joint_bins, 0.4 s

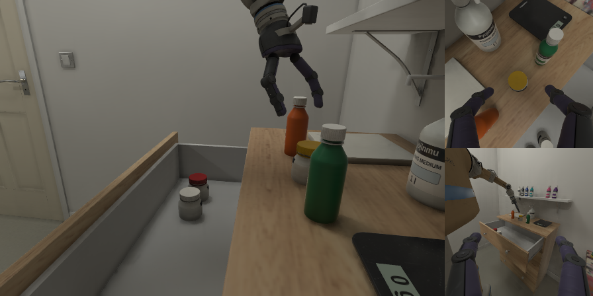R joints 4 38 -4 124 -64 24 133, 278 -96 1215, 5 100 -7, 100 -5 1, 126, tips 0 -74 146, 0 74 147. L joints 22 96 -48 66 -37 23 166, 324 731 1092, 49 3 -87, 2 -100 -3, 90, tips 0 54 146, 0 -52 147. Torso joints 697. Camera 618 337 1171, -76 56 -33, 59 80 1

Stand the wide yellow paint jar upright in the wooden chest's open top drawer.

128 128 129 129 128 128 128 255 128 128 128 128 128 128 170 84 157 65 65 102 64 184 128 128 128 128 128 128 128
